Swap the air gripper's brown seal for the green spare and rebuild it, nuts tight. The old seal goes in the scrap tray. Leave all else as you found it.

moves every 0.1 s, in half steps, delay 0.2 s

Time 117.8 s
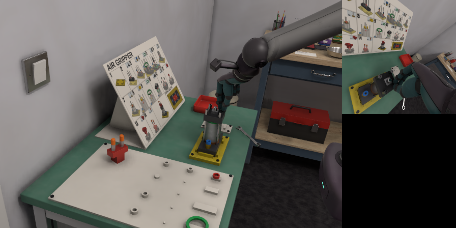C527 R550613479501600500461501592000t518539624i524553626m506555625r490542557l478542551e636515434

R502498502500438500500t500509497m500496498r500501499
R500498502500442500500t500508497i498496498
R500498502500442502500r500501500
R500498502500442502500
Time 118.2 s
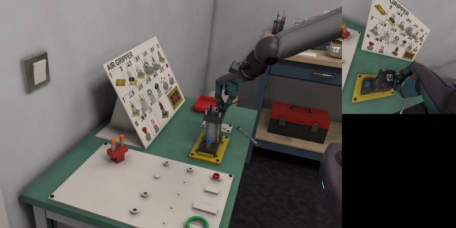C527 R551613479501600499431501573000t519540624i524553626m506555625r490542556l478542551e640515431

R500498502502442502500t499507498
R500498502502442500500
R500498502502442502500
R500498502500442502500
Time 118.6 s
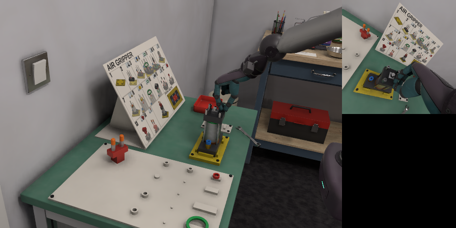C527 R551613479501600500412501548000t519539624i524554626m506554624r490543556l478542551e641515431

R500498500500442502500t499508497m500498499
R500498500500440502500t498510497i499493498
R500498498500438502500t497511496i499492497
R500500498500432502500t495511496
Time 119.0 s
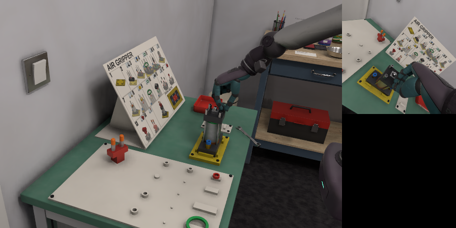C527 R550613480501600500402501519000t522539624i523556626m506552624r490543556l478542551e638515434

R501500496500422502500m500498500
R500498500500412502500m500498499e464510562
R500500502500394500500
R500500500500378500500
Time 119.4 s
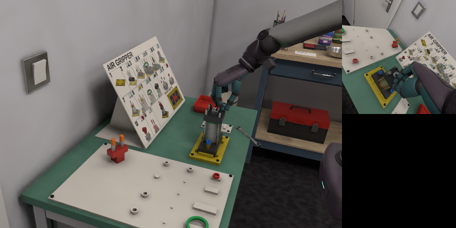C527 R550613479500600500402500479000t520539624i524554626m506552624r490543556l478542551e634516440

R500498500500364500500
R500498500498354500500
R500500502498350500500
R500500500498348500500
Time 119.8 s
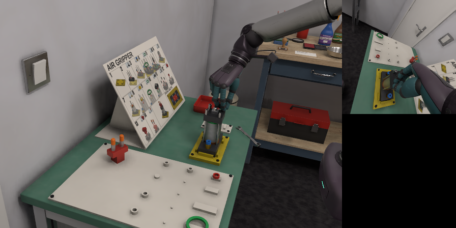C527 R550613479500600501439501421000t520539624i524554626m506550623r490543556l478542551e625520455

R500500500498346500500
R500498500500354498500t498509497i499495498
R500498500500392498500t499503499i500498499m500499500
Rt500499500i500501500m500501500
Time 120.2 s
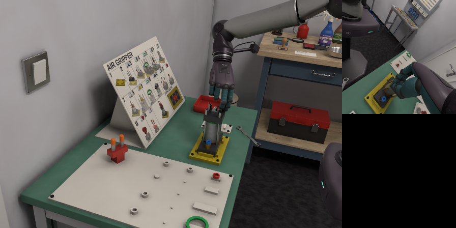C527 R550613479499600500518500402000t520539624i524555626m506551623r490543556l478542551e613528467

Rt500496500i500503500m500503500
Rt499495500i500505500m500505500
Rt497494500i500506499m500509501r500498503l501498502
Rt496496500m500510502r500497504l501497503
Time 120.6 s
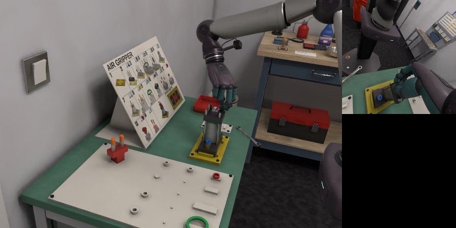C527 R550613479500600500543500410005t520536624i524558626m506553623r490543556l478542551e609531468

Rt496498500i500502500m500508502r500498507l500499504
Rm500502501l500499503
Rr500500504
Rt499500500r500500502l500500502
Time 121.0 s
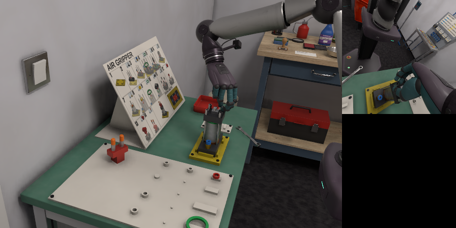C527 R550613479500600500543500410016t516532624i524562625m506563625r490540563l478540555e609531468

Ri500499500r500500502l501500502
Rr500500502
Rl501500502
Rl500500502
R502498500500502500500
R502490500500518500500
R502480500500540500500
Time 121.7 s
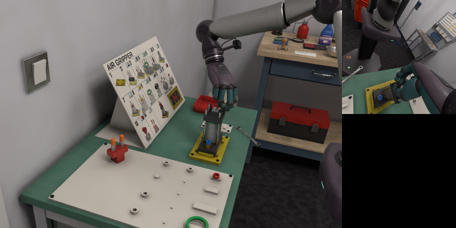C527 R550613480500600500543500410015t515532624i524561625m506562625r490540566l479539559e609531468

R504474499500578500500
R502474498500612502500
R504480499500634502500
R504488501500646502500
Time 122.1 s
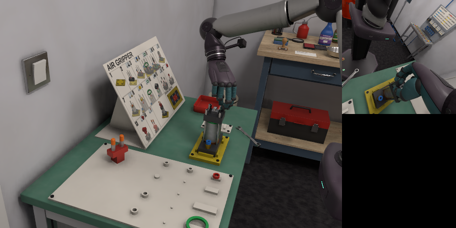C527 R550610479500600500518500402015t515532624i524561625m506562625r490540566l479539559e614527466

R502494500500650500500
R502496500500652500500
R504498501500652502500
R504498501500648502500
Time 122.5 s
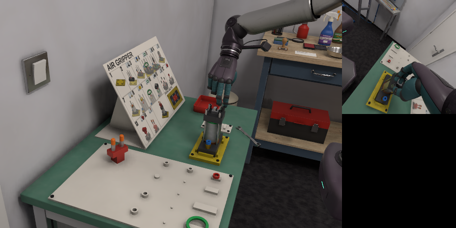C527 R550609479501600501443501418015t515532624i524561625m506562625r490540566l479539559e626519453

R504498501500636502500
R504498501502624502500
R504498501502608502500
R502498498502592502500
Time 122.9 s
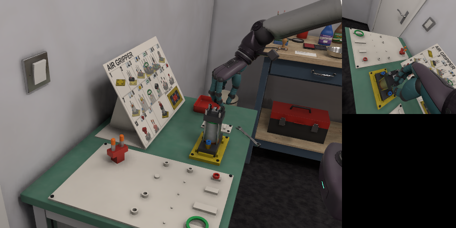C527 R550609479502600499402502482015t515532624i524561625m506562625r490540566l479539559e637515437

R500496498502578502500
R498496498502568502500
R500498498502566502500
R500498498502564502500
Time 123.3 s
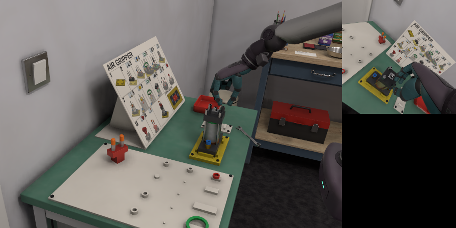C527 R551609479502600499406502533015t515532624i524561625m506562625r490540566l479539559e642515430

R500498500502564502500
R498498500502564502500
R498498502502568502500
R499496504502580500500
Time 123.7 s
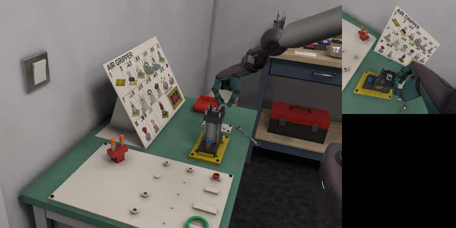C527 R551609479501600499422501563015t515532624i524561625m506562625r490540566l479539559e643515429

R499496504502592500500
R499496504502608500500
R498496504502624500500
R498498502504638501500
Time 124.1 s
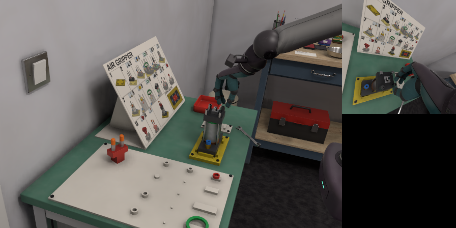C527 R550609479501600499457502590015t515532624i524561625m506562625r490540566l479539559e638515433

R500498502504648501500
R502500500502652498500
R502500500500652498500
R502504498498652498500e386550554
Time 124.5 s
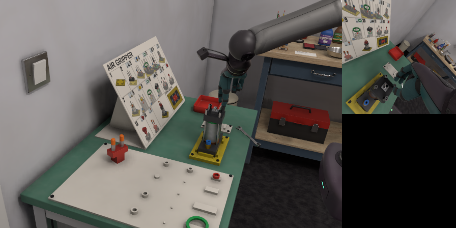C527 R550608479499600499529501596015t515532624i524561625m506562625r490540566l479539559e621518442

R502512498498652498500
R504520499498644498500
R504526501499626496500e428542525
R502524500498594498500e446530509
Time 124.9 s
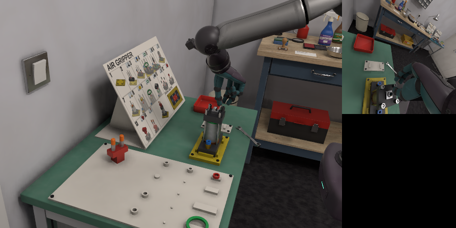C527 R549609479499600501590501543015t515532624i524561625m506562625r490540566l479539559e605525450

R500516500498556498500e466518500
Rt500505500i500495500m500496500
hold
Ri500494500m500496500
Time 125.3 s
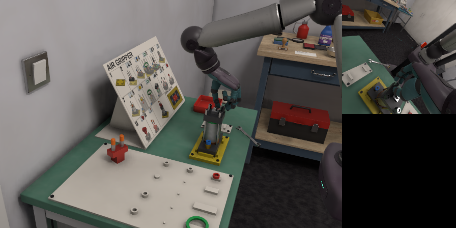C527 R550613479500600501600500495015t515532624i524561625m506562625r490540566l479539559e598529451

Rt500504500i500494500m500496500
Rt500504500i500494500m500496500
Rt500501500i499498499m501500500
Rt500505498i498497498m500499499r500500499
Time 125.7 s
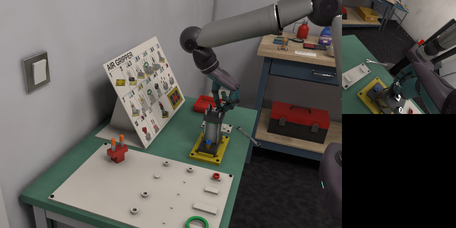C527 R550613479501600500600499493005t515537625i525555626m506557625r490540566l479539559e598529451

Rt501509496i498496497m500497497r500500497l501500498
Rt501511496i498494498m499495498
R502498498t500506498i499495499m500496499r500500497l501500497
R504498499500476502500r500500497l501500497
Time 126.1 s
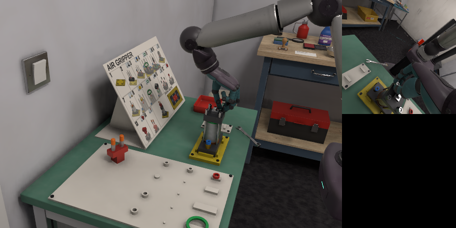C527 R550613479500600500600500493003t516538624i524555625m506557625r490540564l479539558e598529451

R504498499500430502500
R502498498500388502500i499496498m500497498r500500497l500500498
R502498498500362500500t500508498r500500497l500500498
R502498498500352500500t500509497i499496498m500496498l500500498
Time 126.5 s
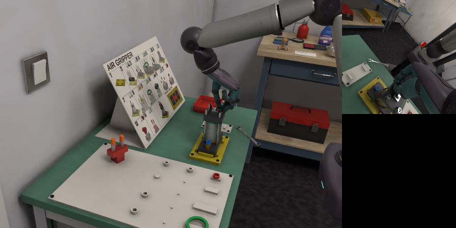C527 R550613479500600500599500513003t516538624i524554626m506557625r490540561l479539555e601527448

R502498498502346498500t500510497i499495498r500501497l500501498
R504498499502346498500m500495498
R504498499502346500500t497508497i499498499l500501499
R506498499502356500500r500501499l500501499
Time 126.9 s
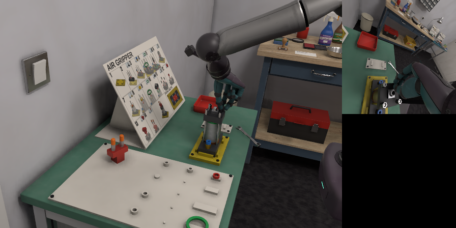C527 R549613479499600499560501580000t518540624i524552625m506556625r490540558l479540553e615520442

R506498499502368500500t493505498
R506498499504384501500
R506498501504400501500t493507497r499501499l500501499
R506498503502416500500
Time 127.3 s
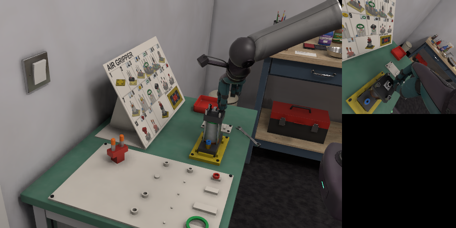C527 R550613479500600499488501599000t519540624i523551624m506556625r490541557l478541552e632515436

R506498503502428502500i500500501m499494497r499502499
R505498505500436502500
R505498505500440502500
R505498505500442502500
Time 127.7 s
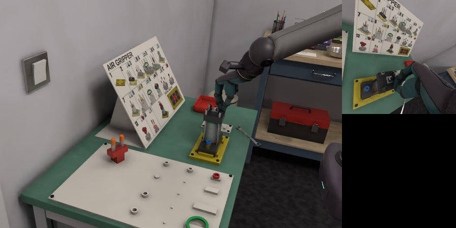C527 R550613478501600500444501583000t518540623i523551625m506557625r490543556l478542551e639515432

R503498504500442502500
R503498506502442502500
R503498506502442502500t493506497i500499499
R503498506502444502500
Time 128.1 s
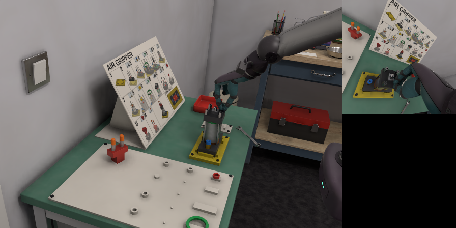C527 R550613478501600499421501561000t518540623i523552625m505556625r490543556l478542551e641515431

R501500504500444502500
R501500504500442502500i500496498m500497498
R500498502500440502500
R498498502500438502500t495509497m501501500
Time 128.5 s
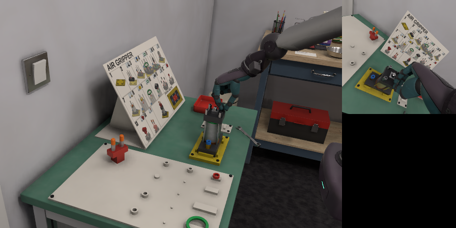C527 R550613479501600500406501534002t518538624i523555626m505554623r490543556l478542551e640515432

R498498504500436502500
R499498504500430502500t500508498m500498500
R500498502498420502500e468508558
R500498502498404502500
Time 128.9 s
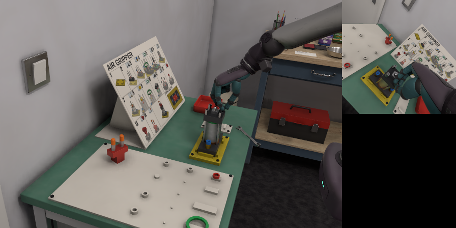C527 R550613479501600501400501501001t512539623i524553625m506555623r490543556l478542551e636515437

R498498504498388500500t501509497
R498498502498372500500
R498500502498358500500
R500500500498350500500
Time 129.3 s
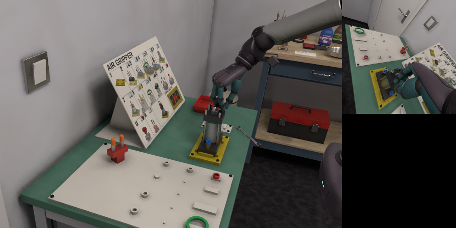C527 R550613479501600501414501450000t512538624i524553625m506554624r490543556l478542551e629518449

R500500500498348500500
R500500500498346500500t500510497i499495499m501502501
R500500500498346498500
R498498500498372498500t500505499i499497499m500499500
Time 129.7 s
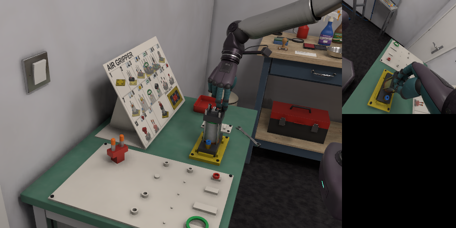C527 R550613480500600501477501403000t514539624i524554625m506554624r490543556l478542551e618525464

R498498498498416498500t500499500i500500499m499499499
Rt500497500i500502499m499501499
Rt500495500i500504500m500504500
R502500500
